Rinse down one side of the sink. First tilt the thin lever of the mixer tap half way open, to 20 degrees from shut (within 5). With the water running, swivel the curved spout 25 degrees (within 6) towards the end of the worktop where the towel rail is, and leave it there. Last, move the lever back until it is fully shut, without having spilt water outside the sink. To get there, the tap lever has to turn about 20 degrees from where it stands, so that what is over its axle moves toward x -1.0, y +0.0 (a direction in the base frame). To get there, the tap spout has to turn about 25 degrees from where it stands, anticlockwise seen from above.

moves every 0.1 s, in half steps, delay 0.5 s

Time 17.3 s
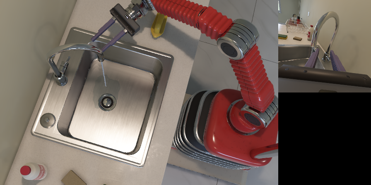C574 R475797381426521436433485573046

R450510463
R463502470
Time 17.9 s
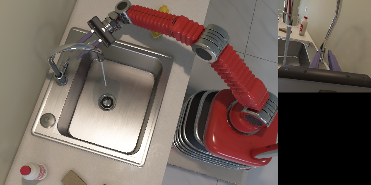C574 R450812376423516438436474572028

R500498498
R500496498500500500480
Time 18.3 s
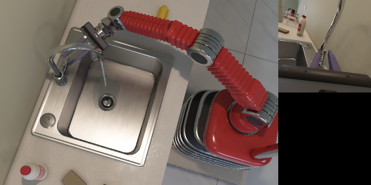C574 R444813371423516438436474573028

hold
hold
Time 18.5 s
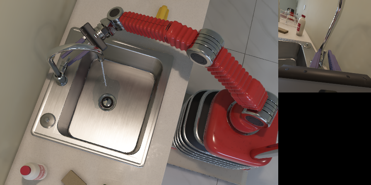C574 R443813371423516438437474573028

hold
hold
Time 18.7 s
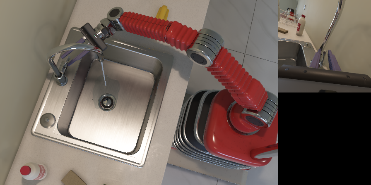C574 R443813370423516439437474573028

hold
R498496500500500498490
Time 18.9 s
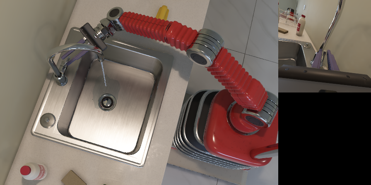C574 R443813370423516438437474573016

R494496503499500492500
R488494505496500482500
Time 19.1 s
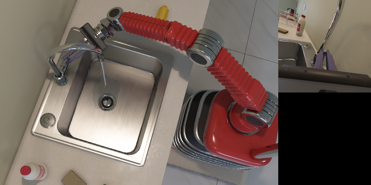C574 R443813370423516438436474573011

R482494506494502477500
R479494508491502473500
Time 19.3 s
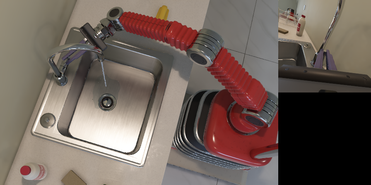C574 R443813370423516438436474573011

R479494508491502471500
R479496508491502473500
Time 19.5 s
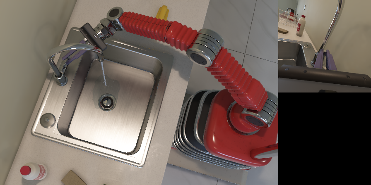C574 R443813370423516438436475573011

R481498508493502475500
R485498508494502481500
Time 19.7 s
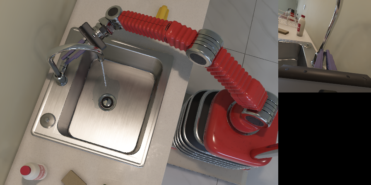C574 R442813371424519438435479573011

R488498505497502486500
R494496505497502494500
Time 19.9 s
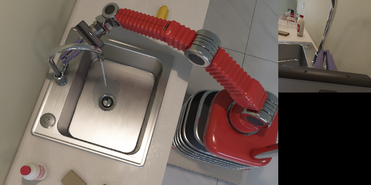C574 R440812371426525437433488573011

hold
hold
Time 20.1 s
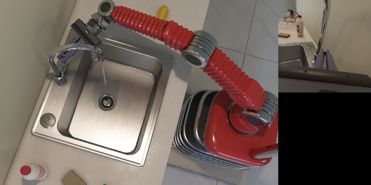C574 R438812372429530436432497573011

R496496502498502498500
R494496503498502496500
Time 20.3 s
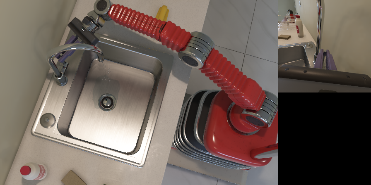C574 R436812372432534435432504573011

R494496505497502494500
R492496505
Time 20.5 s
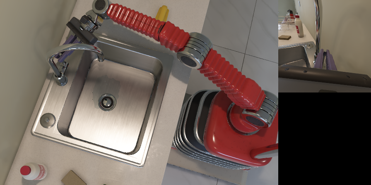C574 R436812372433536435432506573011

hold
R492496505497504494500
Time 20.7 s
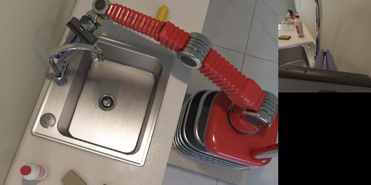C574 R436812372433536435432506573011

hold
hold
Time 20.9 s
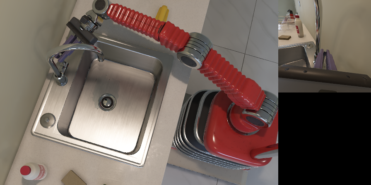C574 R436812372433536435432506573011

R500498500500500500500
hold
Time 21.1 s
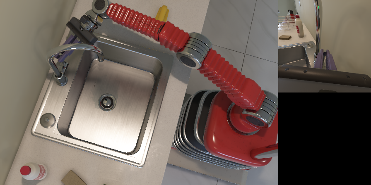C574 R436812372433536435432506573011

hold
hold
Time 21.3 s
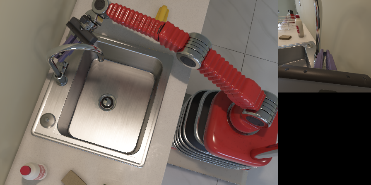C574 R436812372433536435432506573011

R500498500500500500500
hold
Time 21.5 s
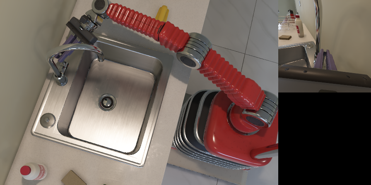C574 R436812372433536435432506573011

hold
hold
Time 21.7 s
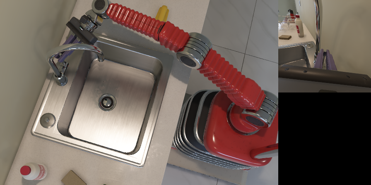C574 R436812372433536435432506573011

R500498500500500500517
hold
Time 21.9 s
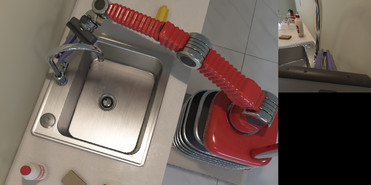C574 R436812372433536435432505573011

hold
hold
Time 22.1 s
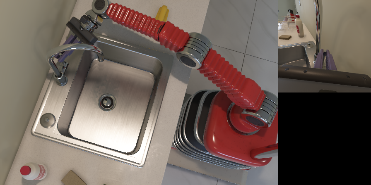C574 R436812372433536435432505573011

hold
hold
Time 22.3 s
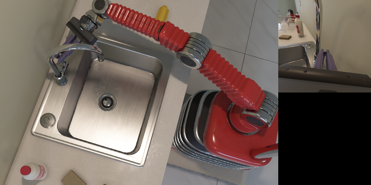C574 R436812372433536435432505573011

R502496500500500500506
R505492506498502496500
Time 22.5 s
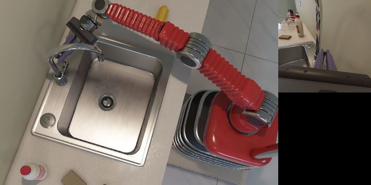C574 R436812372433536435432505573012

R510486517495504494517
R526476534
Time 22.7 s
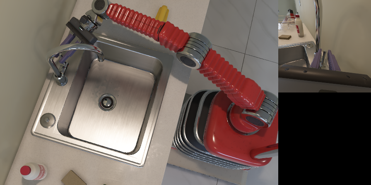C574 R436813372433536435432505573028

R545468548500500498524
R560454560
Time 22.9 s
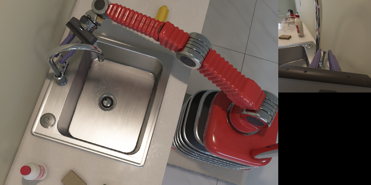C574 R436813372433536435432505573028

R569446567500500500520
R567438564
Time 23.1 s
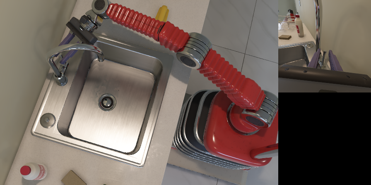C574 R436813373433536435432507573034

R562440556
R547450543
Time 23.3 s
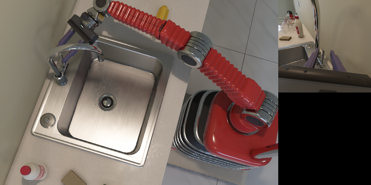C574 R438811376433536435433509574051

R533462531
R518480514
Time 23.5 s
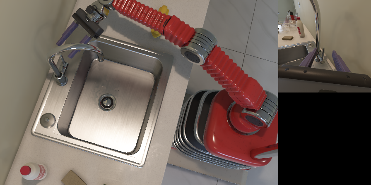C574 R444807382433537435433509574067

hold
R502496500
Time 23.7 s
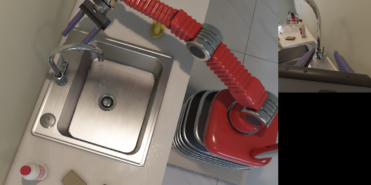C574 R451801389433536435433508574080

hold
R500496500
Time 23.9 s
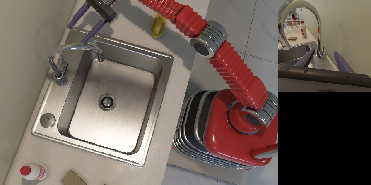C574 R456795394433536435433508574080

hold
hold
